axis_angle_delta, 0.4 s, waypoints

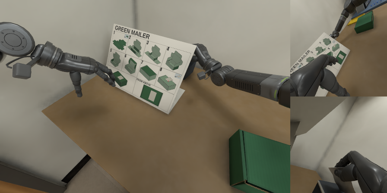R 782 -201 925, 72 49 -49, 48 14 86, 0, tips 16 43 124, 22 53 126, 4 51 123, -13 47 121, -28 49 109. L 490 169 956, 5 -13 -99, -34 93 -14, 96, tips 15 12 123, 21 -105 124, 4 -106 126, -13 -107 122, -28 -104 102. Base. Head 0 37. Camera 165 0 1261, 69 0 -73, 0 -100 0

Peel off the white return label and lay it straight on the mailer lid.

right position: -1.0 -3.0 4.5; rotation: 0.79 0.54 -0.30 7.5; thumb: 0.1 2.5 -1.2; index: -0.3 -1.9 -0.9; middle: 0.1 -0.4 -0.2; ring: 0.1 -0.4 -0.2; little: 0.0 0.0 0.0
left position: 0.0 0.0 0.1; rotation: 0.54 -0.84 0.05 0.1; thumb: 0.0 0.0 0.0; index: 0.0 0.0 0.1; middle: 0.0 0.0 0.0; little: 0.0 0.0 0.0
base: 0.0 0.0 0.0
